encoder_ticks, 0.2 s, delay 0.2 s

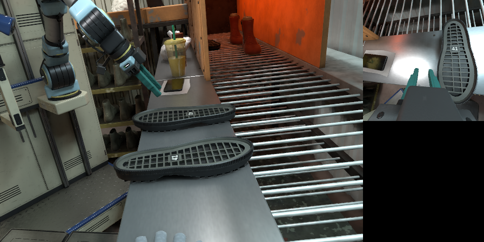R joints 98 29 -2 88 39 62 -69, 195 -736 799, 52 -19 -83, -69 -68 -27, 26. Torso joints 380. Camera -336 -1378 1046, 64 66 -40, 68 -72 -11
3165,2382,2030,3050,2492,2752,1268,26,380

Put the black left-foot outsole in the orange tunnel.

3234,2547,2064,2797,2558,2831,1236,26,380
